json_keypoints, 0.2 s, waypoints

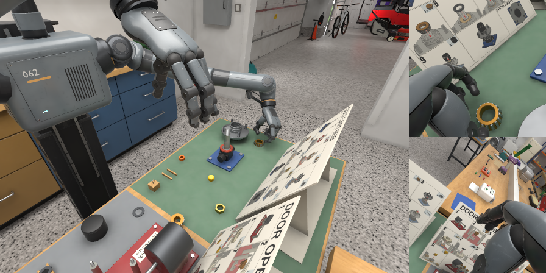R 611 22 404, 0 0 -100, 100 0 0, 96, tips 17 -13 122, 29 106 123, 6 107 125, -18 107 121. L 572 530 28, -14 -28 -95, -92 40 2, 32, tips 17 -13 109, 27 -79 111, 6 -44 75, -13 -40 66. Camera 843 -201 554, -52 64 -57, 78 63 0
{"right": {"points": [610.7, 21.6, 524.5, 552.6, 21.5, 404.5, 668.6, 21.6, 404.4], "thumb": [16.8, -12.6, 122.0], "index": [29.1, 105.9, 123.5], "middle": [5.6, 106.9, 124.6], "ring": [-18.0, 106.8, 121.1]}, "left": {"points": [588.9, 563.4, 141.6, 548.2, 540.2, 28.1, 595.5, 519.6, 27.1], "thumb": [17.1, -13.4, 109.5], "index": [26.9, -79.3, 111.0], "middle": [5.6, -43.7, 75.4], "ring": [-13.1, -40.2, 66.4]}}

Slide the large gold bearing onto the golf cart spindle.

{"right": {"points": [610.6, 21.4, 524.5, 552.5, 21.4, 404.5, 668.5, 21.4, 404.4]}, "left": {"points": [587.1, 560.0, 129.4, 546.2, 537.0, 15.9, 594.0, 516.2, 14.8], "thumb": [17.1, -13.1, 109.4], "index": [26.9, -79.8, 110.5], "middle": [5.6, -43.9, 75.9], "ring": [-13.2, -40.2, 66.2]}}
